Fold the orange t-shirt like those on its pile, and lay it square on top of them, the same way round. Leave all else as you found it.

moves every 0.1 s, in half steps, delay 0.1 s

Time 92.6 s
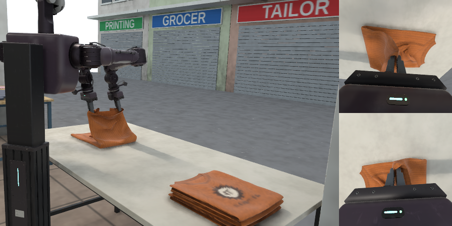C510 R420583739520596521572500431006e454496674 L385583703514598514427500569006e308495714

B519530500
B514523500
B509515500
B504507500
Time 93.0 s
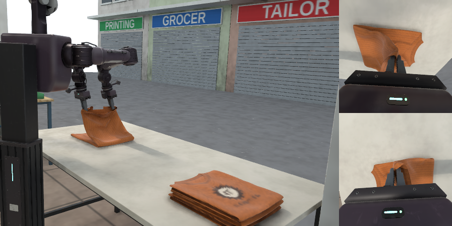C510 R408583751520596521572500431006e443496685 L373583715514598514427500569006e297495725

hold
hold
hold
hold
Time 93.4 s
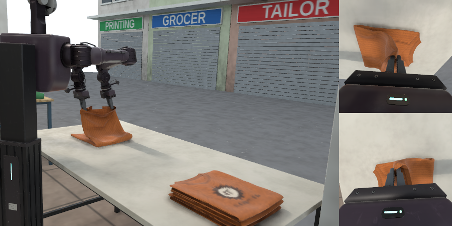C510 R407583752520596521572500431006e441496686 L372583716514598515427500569006e295495727

hold
hold
hold
hold
